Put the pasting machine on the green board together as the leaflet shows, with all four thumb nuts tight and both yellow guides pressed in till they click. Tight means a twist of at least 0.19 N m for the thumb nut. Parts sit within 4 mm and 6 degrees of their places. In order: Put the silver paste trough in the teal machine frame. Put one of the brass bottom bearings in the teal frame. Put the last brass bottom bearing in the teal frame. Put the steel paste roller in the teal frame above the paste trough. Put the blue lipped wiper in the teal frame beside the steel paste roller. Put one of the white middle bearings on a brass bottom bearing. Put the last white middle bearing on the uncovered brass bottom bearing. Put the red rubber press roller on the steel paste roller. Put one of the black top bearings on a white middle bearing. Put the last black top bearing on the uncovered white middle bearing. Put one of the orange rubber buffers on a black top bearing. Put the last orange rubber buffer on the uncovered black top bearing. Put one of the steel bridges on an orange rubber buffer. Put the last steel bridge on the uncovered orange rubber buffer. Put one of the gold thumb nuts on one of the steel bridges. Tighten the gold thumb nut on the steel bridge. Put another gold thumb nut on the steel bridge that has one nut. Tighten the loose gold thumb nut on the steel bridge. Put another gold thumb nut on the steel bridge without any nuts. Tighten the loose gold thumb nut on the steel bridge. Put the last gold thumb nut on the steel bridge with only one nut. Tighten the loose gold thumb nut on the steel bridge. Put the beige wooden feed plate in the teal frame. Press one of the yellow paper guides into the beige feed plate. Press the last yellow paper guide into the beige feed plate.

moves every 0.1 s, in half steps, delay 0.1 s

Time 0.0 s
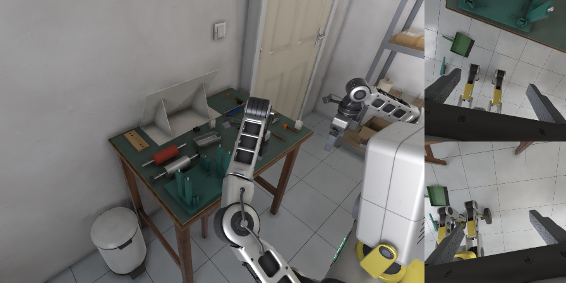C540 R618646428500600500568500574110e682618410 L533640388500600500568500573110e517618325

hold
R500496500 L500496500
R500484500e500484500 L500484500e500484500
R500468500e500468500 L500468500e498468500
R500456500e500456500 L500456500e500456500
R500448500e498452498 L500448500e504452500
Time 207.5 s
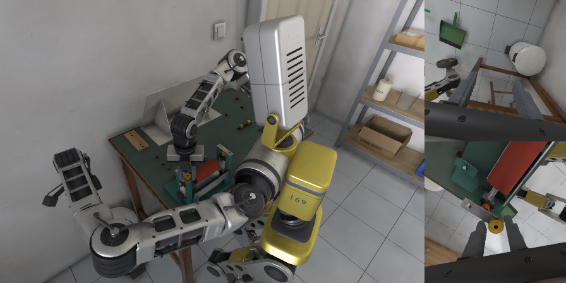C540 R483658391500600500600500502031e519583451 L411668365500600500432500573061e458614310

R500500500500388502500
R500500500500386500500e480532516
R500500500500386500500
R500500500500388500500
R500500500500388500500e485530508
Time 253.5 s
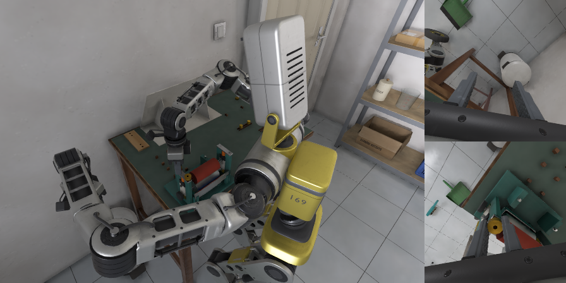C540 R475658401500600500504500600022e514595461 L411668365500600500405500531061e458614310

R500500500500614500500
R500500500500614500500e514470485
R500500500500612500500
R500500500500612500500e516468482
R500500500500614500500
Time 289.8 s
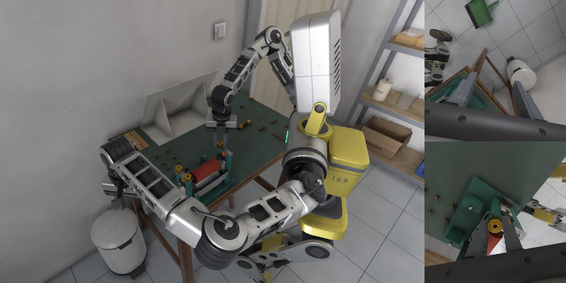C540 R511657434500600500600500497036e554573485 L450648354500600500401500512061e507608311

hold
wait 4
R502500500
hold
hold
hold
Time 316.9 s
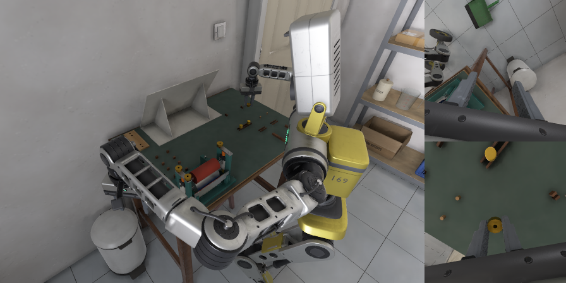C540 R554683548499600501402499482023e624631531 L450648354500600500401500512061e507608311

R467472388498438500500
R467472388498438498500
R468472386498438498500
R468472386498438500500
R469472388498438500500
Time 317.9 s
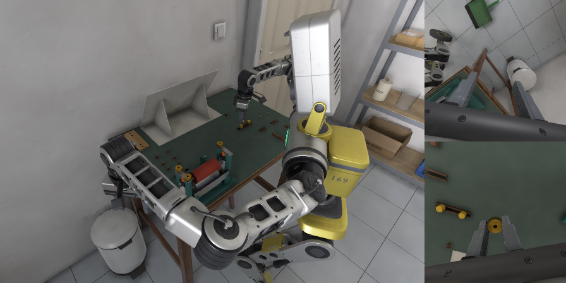C540 R538668491499600501472501404023e593615535 L450648354500600500401500512061e507608311

R468472386498438500500e388452458
R467472388498438498500e389456446
R467472388498438498500e394462437
R467472388498440500500e401468429
R472476401498448500500e419476431
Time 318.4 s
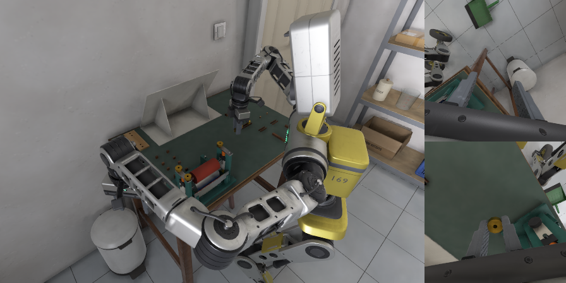C540 R530661461499600501529501404023e563603522 L450648354500600500401500512061e507608311

R475480415498454500500e434484437
R477482427498460500500e447490444
R481484434498466500500e455492447
R482486438498466500500e461494450
R484488440498468502500e465496450
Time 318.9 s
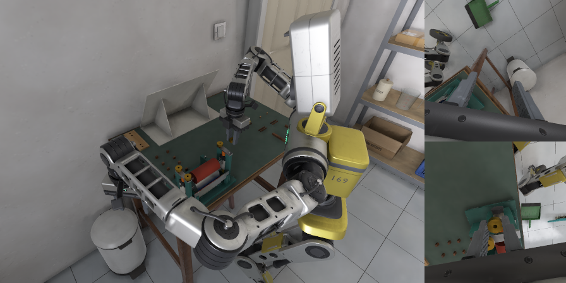C540 R523655437500600500568500427023e545598504 L450648354500600500401500512061e507608311

R487500452498474502500e474500461
R491508469500482500500
R495508485500492500500
hold
hold
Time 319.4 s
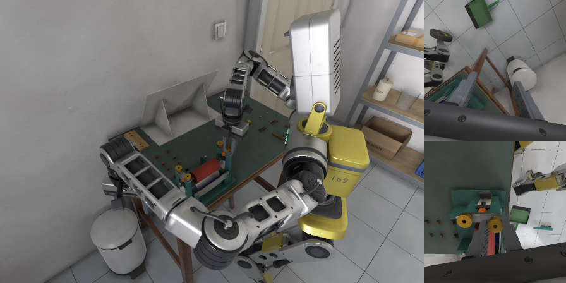C540 R520654425500600499583500445023e539598495 L450648354500600500401500512061e507608311

hold
R500506500
R500512498
R500514498
R500510500
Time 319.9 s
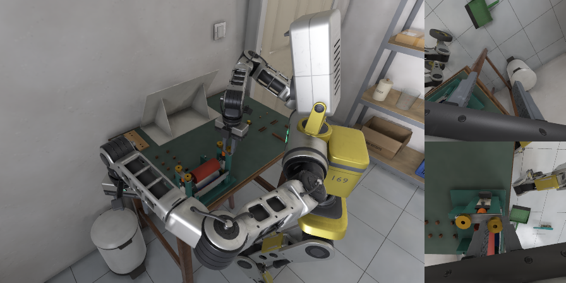C540 R520655425500600499583500444023e539599495 L450648354500600500401500512061e507608311

R500508502
hold
hold
R498502500500546500500
R498502500500594500500e509476493
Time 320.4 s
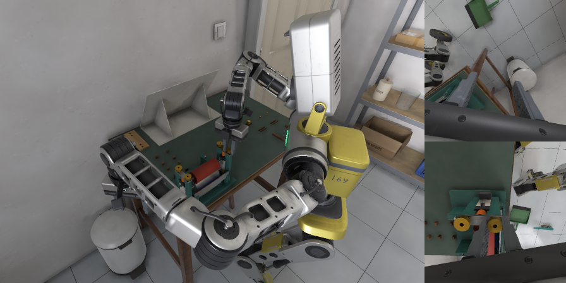C540 R520657425499600499583500445022e538599495 L450648354500600500401500512061e507608311

R498502500500614500500
R500502500500616498500e515464490
R500502500500614498500
R500502500500614500500e515466488
R500502500500614500500
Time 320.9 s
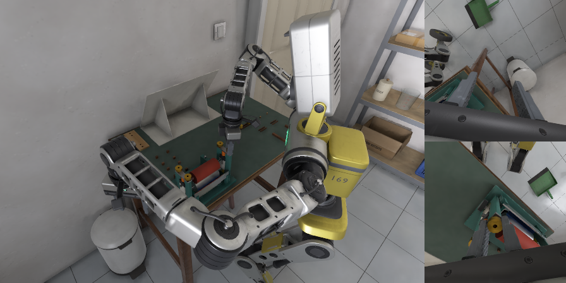C540 R520657425499600500511500401022e542592493 L450648354500600500401500512061e507608311

R500502500500614500500e516464484
R500502500500616500500
R500502498500616500500e520462478
R500502498500614500500
R500502498500614500500e521464474
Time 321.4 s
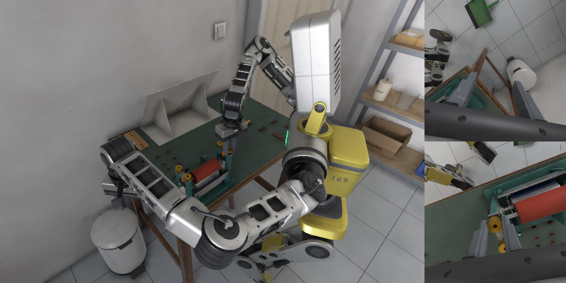C540 R520657425499600501418500443022e546582489 L450648354500600500401500512061e507608311

R500502498500614500500e523462470
R500502498500614500500
R500502496500614500500e526464466
R500502496500614500500
R498502496500614500500e514482479
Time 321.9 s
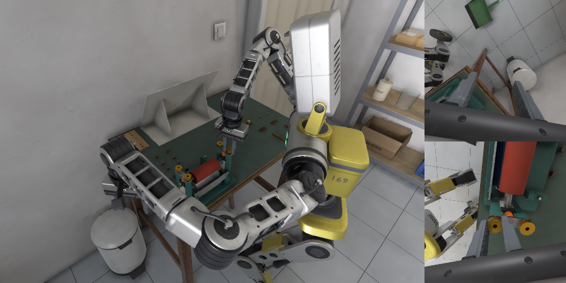C540 R520657425500600501415500553022e553572482 L450648354500600500401500512061e507608311

R498502496500614500500e503494492
R498502496500614500500e498502502
R498502498500614500500e496504504
R498502498500614500500e498502504
R496502498500614500500e498502502
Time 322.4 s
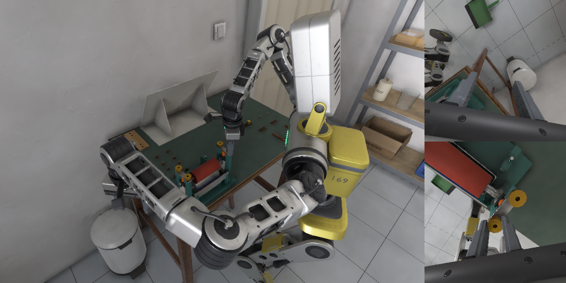C540 R521657425501600500506500600022e555570480 L450648354500600500401500512061e507608311

R496502498500614500500e498502502
R496502498500614500500e500500500
R496502498500614500500e500498498
R496502498500606500500e503496494
R498502500500568500500
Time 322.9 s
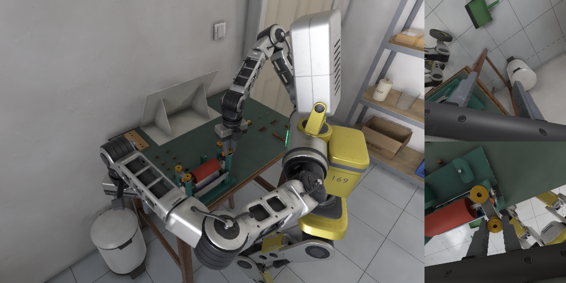C540 R520657425501600499590500543022e555570480 L450648354500600500401500512061e507608311

R498502500500526500514
R498502500500504500509
hold
hold
hold
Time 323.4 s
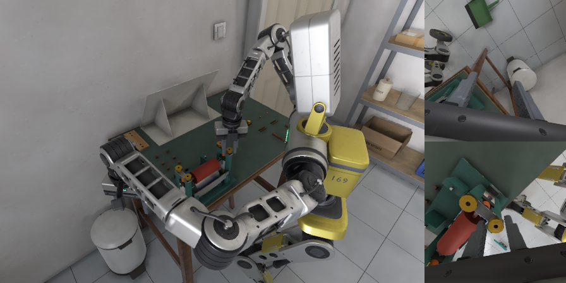C540 R520657425500600499599500514031e555569479 L450648354500600500401500512061e507608311

hold
R500500500500452500500
R500500500500406500500
R500500500500388500500e472536533
R500500500500388500500
R500500500500388500500
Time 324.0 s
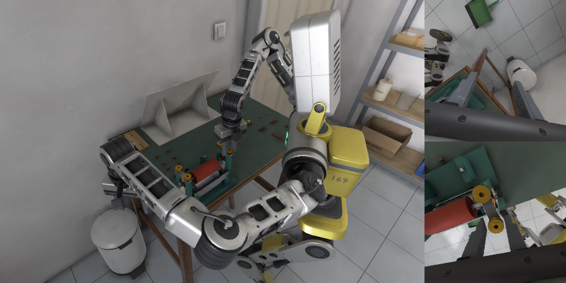C540 R520657425501600499577500564031e551575484 L450648354500600500401500512061e507608311

R500500500500386500500e478534522
R500500500500386502500
R500500500500388502500
R500500502500388500500e480534514
R500500500500388500500
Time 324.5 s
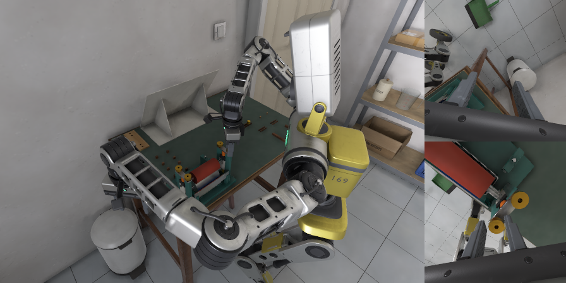C540 R520657425500600500482500598031e545585490 L450648354500600500401500512061e507608311

R500500498500386500500
R500500500500386500500e485532508
R500500500500388500500
R500500500500388500500e487528507
R500500500500388500500
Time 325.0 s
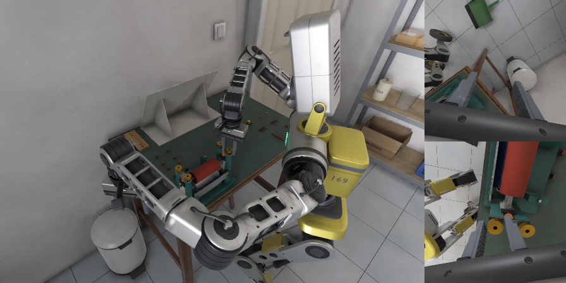C540 R520657425500600500405500533031e540594493 L450648354500600500401500512061e507608311

R500500500500386500500
R500502500500386500500e489526505
R500500500500388500500
R500500500500388500500
R500500500500386500500e492526503
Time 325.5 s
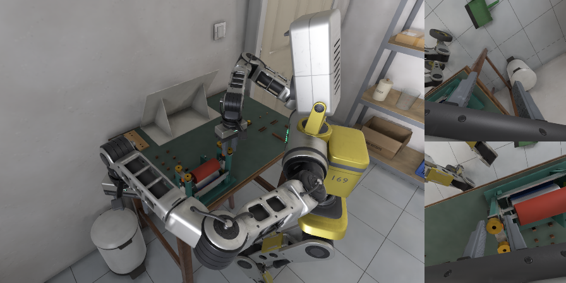C540 R520657425500600500425500434031e537602495 L450648354500600500401500512061e507608311

R500500500500386500500
R500500500500388500500
R500500500500388500500e494522501
R500500500500386500500
R500500500500386500500
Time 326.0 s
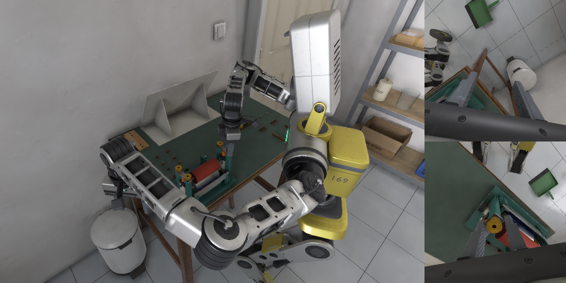C540 R520657425500600500521500402031e535609495 L450648354500600500401500512061e507608311

R500500500498394500500e494520497
R500500500500434500500
R500500500500476500487
hold
hold
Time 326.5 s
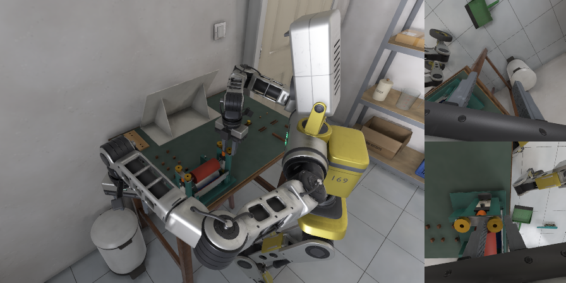C540 R520657425500600500580500441023e534613495 L450648354500600500401500512061e507608311

hold
R500500500500502500494
hold
R500500498500500500500
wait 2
R500502500500546500500
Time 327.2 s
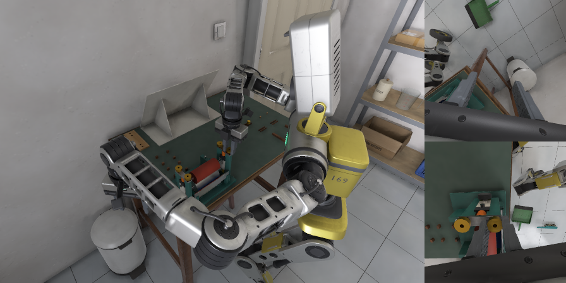C540 R520657425500600500580500440022e534613495 L450648354500600500401500512061e507608311

R500502500500594500500e506480503
R500502498500612500500
R500502498500614500500
R500502498500614500500e508476501
R502502498500612500500
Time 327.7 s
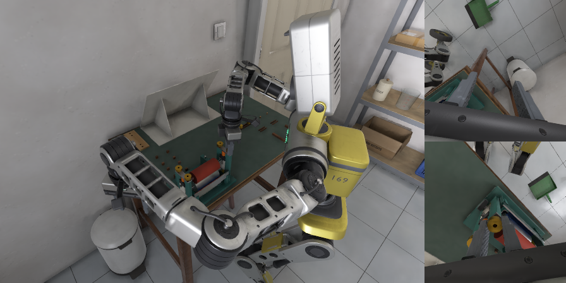C540 R520657425500600500506500400022e535609495 L450648354500600500401500512061e507608311

R502502496500612500500
R500502496500614500500e508474497
R500502496500614500500
R501502494500612500500e511468495
R501502494500612500500
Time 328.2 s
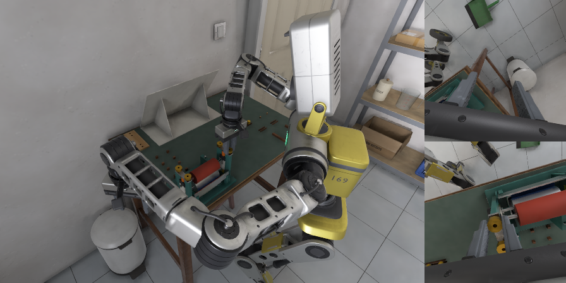C540 R520657425500600500416500446022e537602495 L450648354500600500401500512061e507608311

R501502494500614500500
R499502494500614500500e513468491
R499502494498612500500
R499502494500612502500
R497502494500614502500e513466487
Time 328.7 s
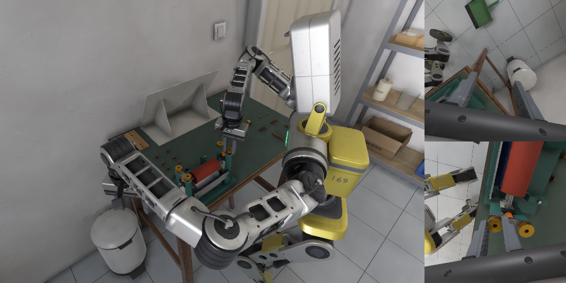C540 R520657425500600501411500546022e541594494 L450648354500600500401500512061e507608311

R497502494498614502500
R496502496498614502500e518464486
R496502496500612502500
R496502496500612502500e520464480
R496502496500614502500
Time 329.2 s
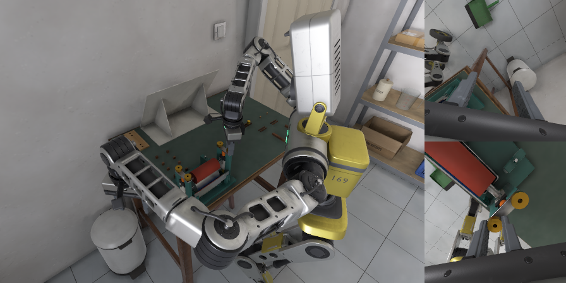C540 R521657425501600501486499599022e545584490 L450648354500600500401500512061e507608311

R496502498500614502500e523462476
R496502498500614502500
R496502498500612502500e525462470
R496502500500612502500
R496502500500606500500e526464464
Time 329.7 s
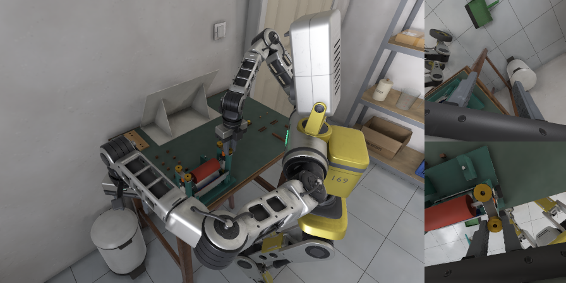C540 R520657425501600500585500552022e551575484 L450648354500600500401500512061e507608311

R496502500500568500500
R498502500502524502514
R498502500500504502509
hold
R500500500500498500500
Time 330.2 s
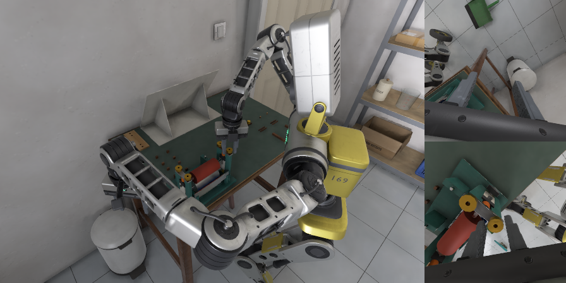C540 R520657425500600500599500513031e555570479 L450648354500600500401500512061e507608311

hold
hold
R500500500500452500500
R500500500500406500500
R498500502500390500500e473536531
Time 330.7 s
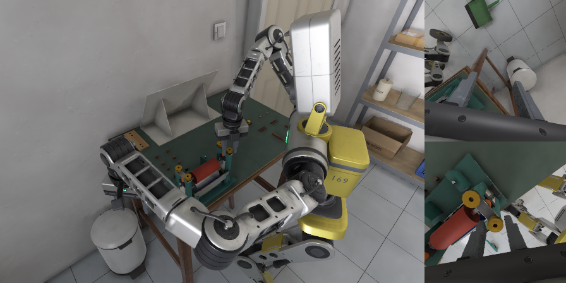C540 R520657425500600500593500537031e554571481 L450648354500600500401500512061e507608311

R500500500500388500500
R500500500500386500500
R500500500500386500500e478536522
R500500500500388500500
R500500500500388500500e482532516
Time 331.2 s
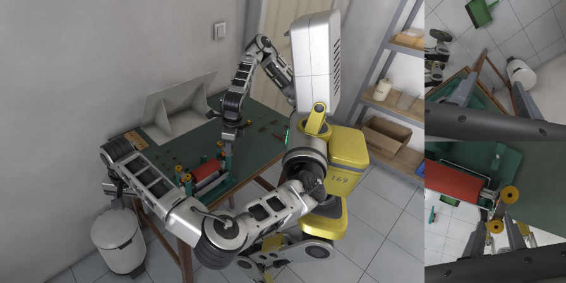C540 R520657425500600500513500599031e547581489 L450648354500600500401500512061e507608311

R500502500500388500500
R500502500500388500500
R500500500500386500500e485532510
R500500500500386500500
R500500498500388500500
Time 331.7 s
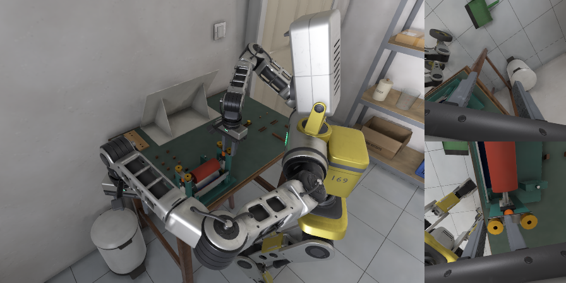C540 R520657425500600500420500560031e542591493 L450648354500600500401500512061e507608311

R500500500500388500500e487530507
R500500500500386500500
R500500500500386500500e489526505
R500500500500388500500
R500500500500388500500
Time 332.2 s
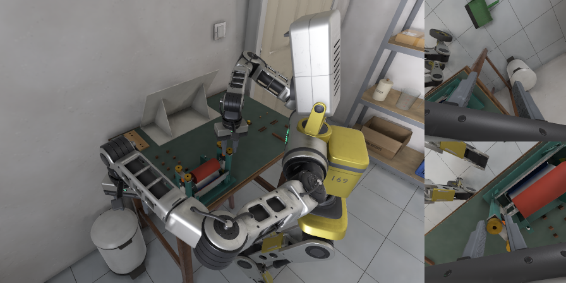C540 R520657425500600500405500470031e538599494 L450648354500600500401500512061e507608311

R500502500500386500500e490526503
R500502500500386500500
R502500500500388500500
R500500500500388500500e494522501
R500500500500386500500
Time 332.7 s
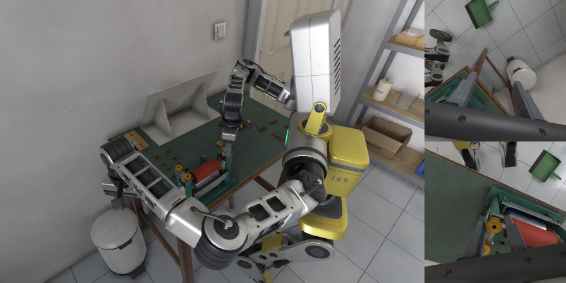C540 R520657425500600500479500402031e535607495 L450648354500600500401500512061e507608311

R500500498500386500500
R500500500498388500500e494522499
R500500500498396500500
R500500500500434500500
R500502500500476500487
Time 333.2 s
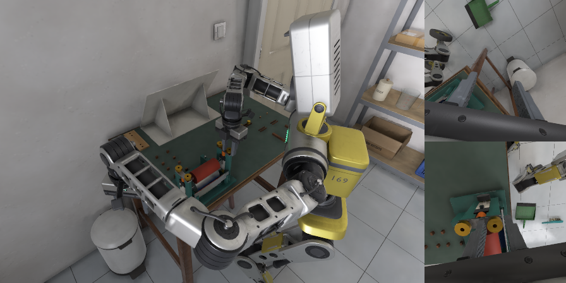C540 R520657425500600500573500432031e534613495 L450648354500600500401500512061e507608311

R500500500500496500500
hold
hold
R500500500500500500493
R500500500500500500504
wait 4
R500500500500548500500
R500500500500594500500e506478501
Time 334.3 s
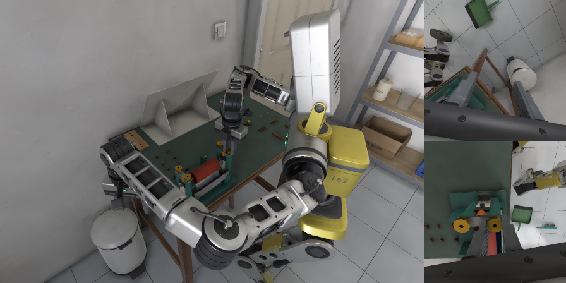C540 R520657425500600500580500440022e533614495 L450648354500600500401500512061e507608311

R502500500500612500500
R502500498500612500500
R502500498500612500500e508474501
R502500498500614500500
R502500496500614500500
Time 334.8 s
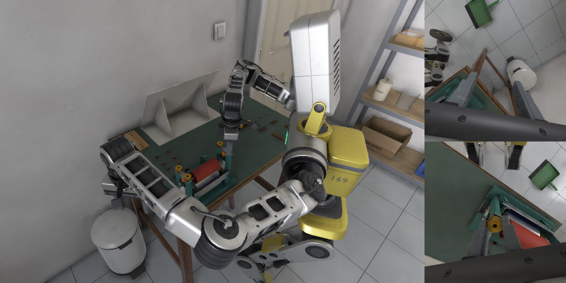C540 R520657425500600500485500401022e535608495 L450648354500600500401500512061e507608311

R502500496500612500500e509472495
R502500496500612500500
R501500494500614500500
R501500494500614500500e509470493
R501500494500612500500
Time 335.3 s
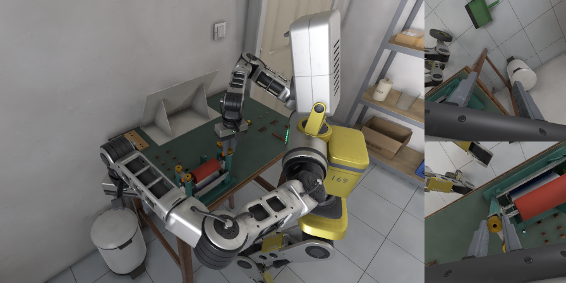C540 R520657426500600500406500465022e538601495 L450648354500600500401500512061e507608311

R499500494498612500500e511468491
R499500494498612500500
R499500494498614500500e513468489
R497500494498614502500
R497500494500614502500
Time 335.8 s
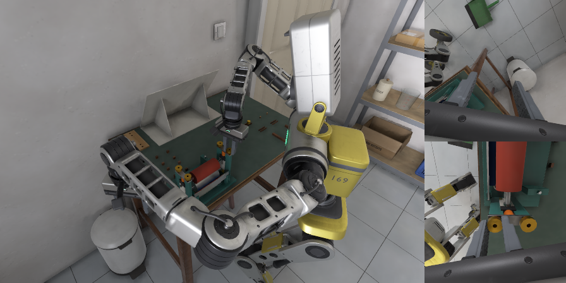C540 R521657425500600501423500564022e541592493 L450648354500600500401500512061e507608311

R497500494500612502500e516464484
R494500495500612502500
R494500495500614502500e520462480
R494500495500614502500
R494500497500612502500e523462476
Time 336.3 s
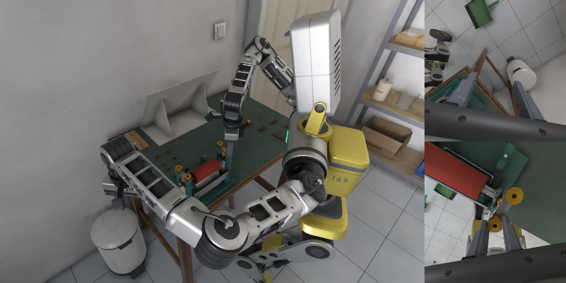C540 R521657425501600500518500598022e546583490 L450648354500600500401500512061e507608311

R494500497500612502500
R494500499502614502500
R496500500502614502500e526460466
R496500500502606500500
R496500500500566500500
